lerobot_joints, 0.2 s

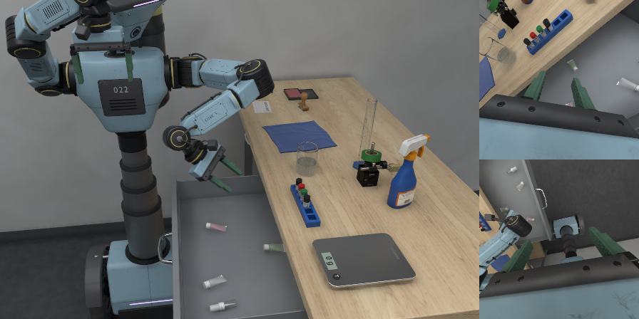R joints 129 -1 -87 50 -59 115 -120, 422 11 572, 0 0 -100, 0 -100 0, 110. L joints 106 38 -119 110 72 -110 -76, 441 326 246, 11 73 -67, 63 -58 -52, 51. Torso joints 282. Camera 1503 195 951, -85 12 -51, 14 99 0
{"right_j1.pos": 129.2, "right_j2.pos": -1.1, "right_j3.pos": -86.7, "right_j4.pos": 50.4, "right_j5.pos": -58.9, "right_j6.pos": 115.4, "right_j7.pos": -120.1, "right_grip.pos": 100, "left_j1.pos": 105.8, "left_j2.pos": 38.2, "left_j3.pos": -118.9, "left_j4.pos": 109.7, "left_j5.pos": 71.6, "left_j6.pos": -109.7, "left_j7.pos": -76.0, "left_grip.pos": 46, "t1.pos": 282.5}

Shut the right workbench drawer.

{"right_j1.pos": 128.9, "right_j2.pos": -0.8, "right_j3.pos": -86.7, "right_j4.pos": 51.3, "right_j5.pos": -59.0, "right_j6.pos": 114.9, "right_j7.pos": -119.7, "right_grip.pos": 100, "left_j1.pos": 104.3, "left_j2.pos": 28.6, "left_j3.pos": -120.8, "left_j4.pos": 106.1, "left_j5.pos": 74.0, "left_j6.pos": -107.3, "left_j7.pos": -79.0, "left_grip.pos": 44, "t1.pos": 285.9}
